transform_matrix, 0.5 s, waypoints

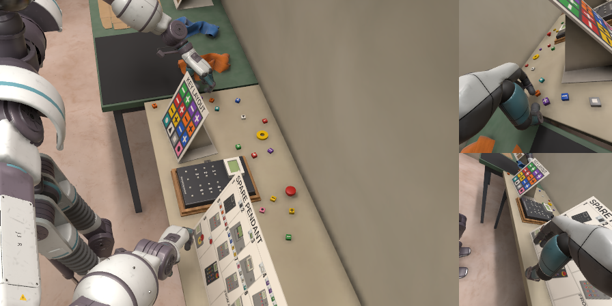R 310 -293 877, 4 5 -100, 58 81 6, 70, tips 21 13 153, 30 103 155, 6 104 155. L 547 477 814, 10 -13 -99, -66 73 -17, 12, tips 24 -35 133, 26 -81 135, 8 -54 93. Base. Camera 275 -1005 2094, 17 65 -74, 97 -24 1
right matrix: -0.815 0.578 0.037 0.310 0.579 0.814 0.051 -0.293 0.000 0.063 -0.998 0.877; gripper: 0.070; thumb: 0.021 0.013 0.153; index: 0.030 0.103 0.155; middle: 0.006 0.104 0.155
left matrix: -0.742 -0.663 0.101 0.547 -0.671 0.729 -0.135 0.477 0.015 -0.168 -0.986 0.814; gripper: 0.012; thumb: 0.024 -0.035 0.133; index: 0.026 -0.081 0.135; middle: 0.008 -0.054 0.093
base: 0.000 0.000 0.000

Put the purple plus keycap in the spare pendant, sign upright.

right matrix: -0.815 0.578 0.037 0.310 0.579 0.814 0.050 -0.293 -0.001 0.062 -0.998 0.877
left matrix: -0.769 -0.628 0.117 0.542 -0.639 0.755 -0.149 0.481 0.005 -0.190 -0.982 0.797; thumb: 0.024 -0.035 0.134
